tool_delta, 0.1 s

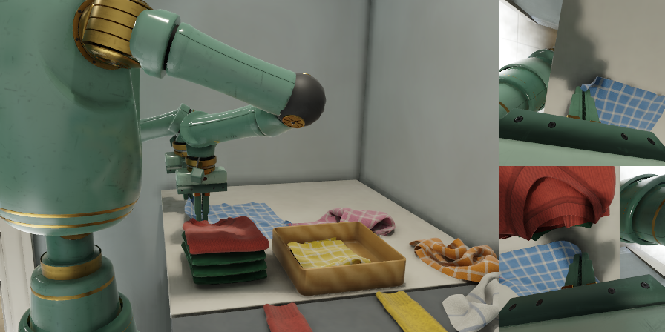R -108 370 991, -1 100 3, -97 0 -24, 3. L -168 374 1196, 0 100 8, 97 -3 26, 2. Base. Camera 1222, 0 24 97, 100 -1 0

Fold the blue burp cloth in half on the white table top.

R500495496500500500503 L500505496499502500498 B500500500
